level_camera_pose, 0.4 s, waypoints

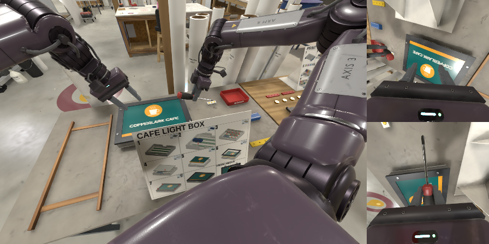R 54 394 488, -27 96 -7, 20 -1 -98, 27. L -201 317 359, 38 91 15, -83 41 -38, 55. Base. Head -32 50. Camera 1460, 0 77 63, 100 0 0
R513598372473596493520499402027 L450579340538591515417541462055 B500500500 E500500

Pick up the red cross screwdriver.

R490590360445582483527499404000 L453569345554582519424558471055
